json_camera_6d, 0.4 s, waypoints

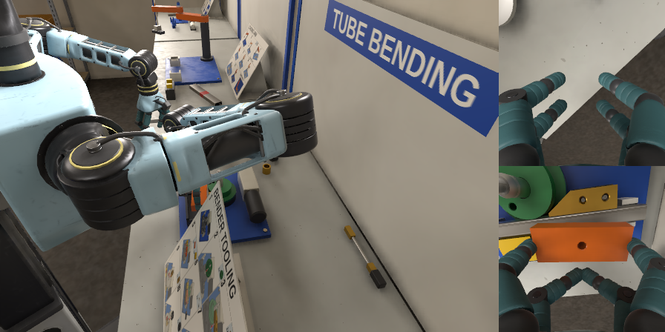R -159 72 840, -1 79 62, 9 61 -78, 95, tips 19 -55 131, 19 56 132, -19 5 125, -19 -5 125. L -313 -124 1021, -1 79 62, -63 48 -62, 36, tips 19 26 131, 19 -26 131, -19 -26 131, -19 26 131. Base. Camera 685, 2 -79 -62
{"right": {"position": [-0.159, 0.072, 0.840], "rotation": [0.996, -0.046, 0.077, 0.089, 0.614, -0.784], "gripper": 0.095, "thumb": [0.019, -0.055, 0.131], "index": [0.019, 0.056, 0.132], "middle": [-0.019, 0.005, 0.125], "ring": [-0.019, -0.005, 0.125]}, "left": {"position": [-0.313, -0.124, 1.021], "rotation": [0.779, 0.396, -0.485, -0.627, 0.476, -0.617], "gripper": 0.036, "thumb": [0.019, 0.026, 0.131], "index": [0.019, -0.026, 0.131], "middle": [-0.019, -0.026, 0.131], "ring": [-0.019, 0.026, 0.131]}, "base": [0.000, 0.000, 0.000]}

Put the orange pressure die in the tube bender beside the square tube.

{"right": {"position": [-0.175, 0.078, 0.849], "rotation": [0.979, -0.113, 0.168, 0.201, 0.610, -0.767], "gripper": 0.080, "thumb": [0.019, -0.025, 0.130], "index": [0.019, 0.010, 0.128], "middle": [-0.019, -0.012, 0.115], "ring": [-0.019, 0.013, 0.115]}, "left": {"position": [-0.312, -0.125, 1.021], "rotation": [0.779, 0.397, -0.485, -0.626, 0.476, -0.617], "gripper": 0.036, "thumb": [0.019, 0.026, 0.131], "index": [0.019, -0.025, 0.131], "middle": [-0.019, -0.026, 0.131], "ring": [-0.019, 0.025, 0.131]}, "base": [0.000, 0.000, 0.000]}
